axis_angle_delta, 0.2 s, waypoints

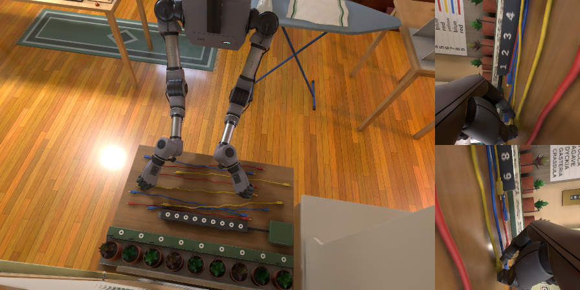R 722 -233 18, 30 -67 -67, 95 26 17, 1, tips 14 35 125, 21 58 127, 5 44 74, -11 40 66, -27 38 59. L 678 272 19, 9 73 -67, -98 -4 -17, 1, tips 15 -35 125, 22 -59 126, 5 -44 74, -11 -40 66, -27 -38 59. Base. Camera 1078 140 1158, -48 -4 -87, -15 99 3

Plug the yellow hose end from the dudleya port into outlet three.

right position: -0.1 -0.1 0.2; gripper: 0.0; thumb: 0.4 2.4 -1.0; index: -0.2 -2.4 -1.1; middle: 0.0 0.0 -0.5; ring: 0.0 0.1 -0.5; little: 0.0 0.0 -0.3
left position: -0.1 0.1 0.3; rotation: 0.68 -0.74 0.03 0.4; gripper: 0.0; thumb: 0.3 -2.2 -1.0; index: -0.1 2.1 -1.0; middle: 0.0 0.0 -0.3; ring: 0.0 0.0 -0.3; little: 0.0 0.0 -0.3
base: 0.0 0.0 0.0
